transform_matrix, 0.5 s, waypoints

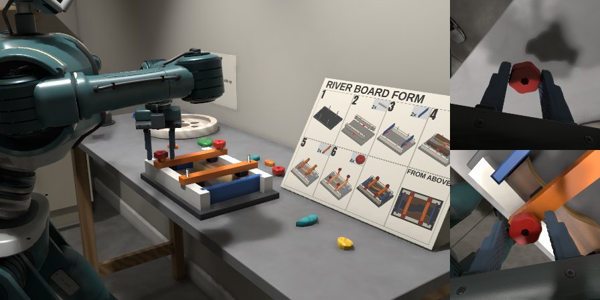R 287 130 89, 0 0 -100, 99 -13 0, 46. L 95 662 57, 0 0 -100, 62 79 0, 34. Base. Camera 224 -1055 456, 18 94 -29, 98 -20 -2
right matrix: 0.129 0.992 -0.004 0.287 0.992 -0.129 -0.001 0.130 -0.001 -0.004 -1.000 0.089; gripper: 0.046
left matrix: -0.788 0.616 0.001 0.095 0.616 0.788 -0.004 0.662 -0.004 -0.002 -1.000 0.057; gripper: 0.034
base: 0.000 0.000 0.000

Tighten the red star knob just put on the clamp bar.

right matrix: 0.128 0.992 -0.004 0.288 0.992 -0.128 -0.001 0.130 -0.001 -0.004 -1.000 0.089; gripper: 0.038
left gripper: 0.000
